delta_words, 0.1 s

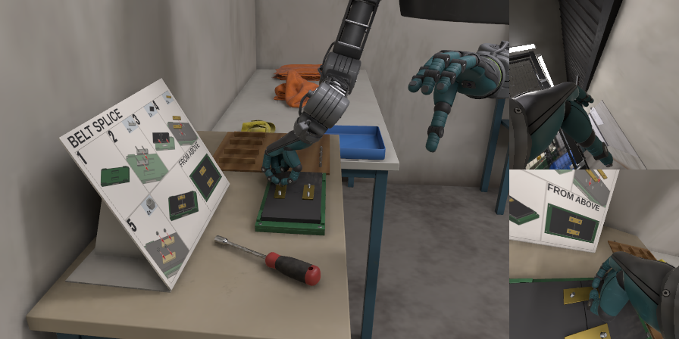R 49 453 965, -3 99 -10, -74 5 67, 0, tips 17 35 107, 20 55 109, 7 45 63, -10 43 56. L 223 180 589, -54 57 -61, 38 82 42, 96, tips 15 12 123, 21 -106 124, 4 -106 125, -13 -107 122. Base. Camera 479, -1 39 92, 100 2 0

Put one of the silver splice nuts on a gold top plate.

R right 1 near 1 ccw 2 close 1t500501500i500498499m500500500r500500500 L near 1t500500500i500500500m500500500 B500500500
